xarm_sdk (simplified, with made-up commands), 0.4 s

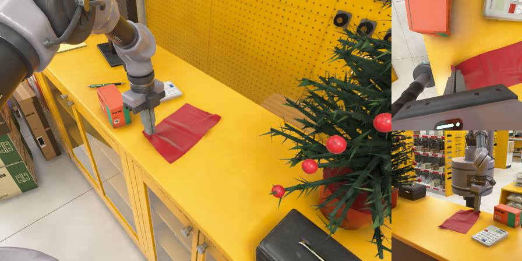R 607 -100 1025, -3 -6 -100, 79 -62 1, 2. Camera 8 -246 1580, 74 1 -68, 5 -100 4
arm.set_servo_cartesian([607.5, -99.7, 1025.4, 179.4, 3.7, 51.7])
arm.set_gripper_position(18)

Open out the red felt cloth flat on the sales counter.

arm.set_servo_cartesian([601.2, -108.3, 1048.4, 179.1, 2.3, 50.0])
arm.set_gripper_position(0)
